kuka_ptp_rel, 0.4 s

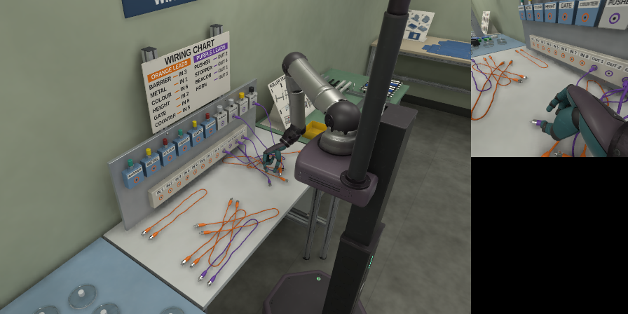R joints 33 79 -13 92 -105 -65 56, 387 -114 66, -27 51 -82, 87 49 2, 10, tips 15 29 124, 15 64 125, 6 44 74, -10 41 66, -22 39 59. Torso joints 932. Base. Camera -253 1022 1055, 49 -66 -58, -80 -59 0

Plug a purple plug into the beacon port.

PTP_REL {A1 0.13, A2 1.91, A3 0.58, A4 -0.72, A5 0.92, A6 0.81, A7 -0.98}
GRIP(11.0)
